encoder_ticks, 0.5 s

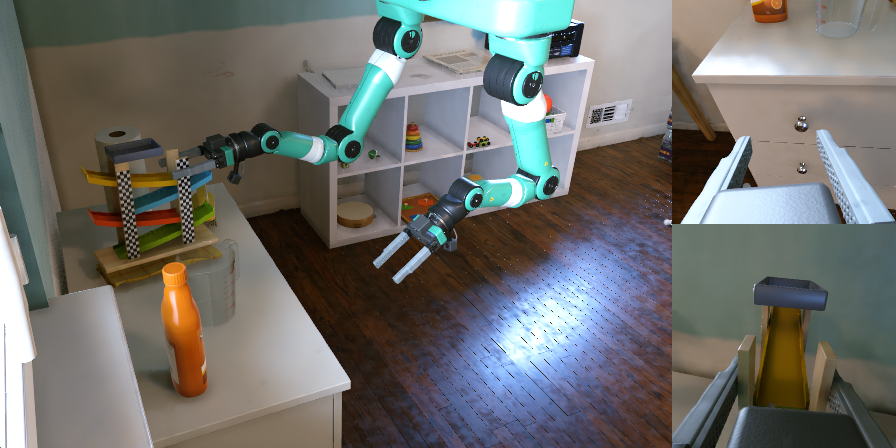R joints 0 26 89 1 -29 -1, 634 -192 701, 100 2 -7, 2 -100 0, 66. L joints 0 -32 137 1 -45 -1, 310 201 532, 86 0 -52, 0 -100 0, 60. Torso joints 462. Base. Camera 1068 1140 1343, -48 -72 -50, -84 55 0
2043,2346,3055,2063,1723,2036,66,2053,1679,3601,2054,1534,2041,60,462,0,0,2048

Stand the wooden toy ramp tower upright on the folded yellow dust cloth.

2046,2351,2976,2083,1779,2014,56,2053,1679,3601,2053,1534,2041,60,462,0,0,2048
